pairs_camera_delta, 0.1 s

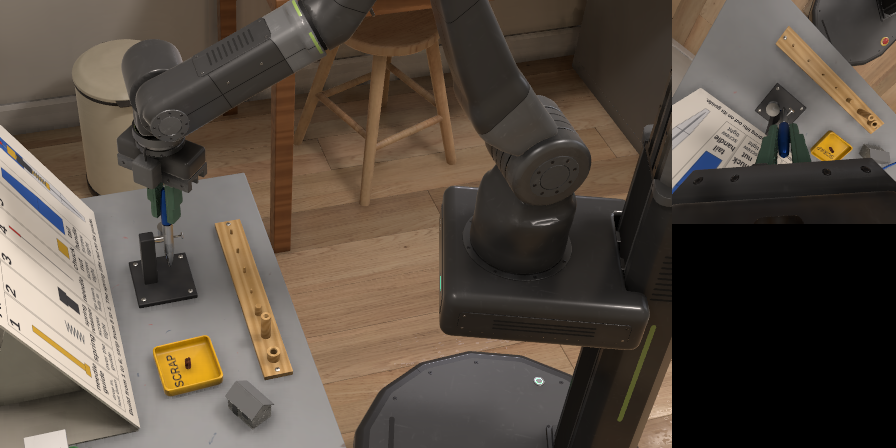R -234 -19 1538, -5 73 69, 89 35 -31, 15. Camera 1991, 5 -73 -69

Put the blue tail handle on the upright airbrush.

position x=+0 y=+1 z=+1 rotation rx=-0.5 ry=+8.2 rz=+7.7 grip=+15
